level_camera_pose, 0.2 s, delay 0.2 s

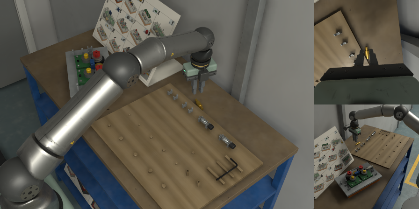R 150 981 1061, 0 100 0, 94 0 33, 16. Base. Camera 1040, 0 71 71, 100 0 0
R538745515500600500594500533016 B500500500

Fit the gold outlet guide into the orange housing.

R537752516500600500594500534016
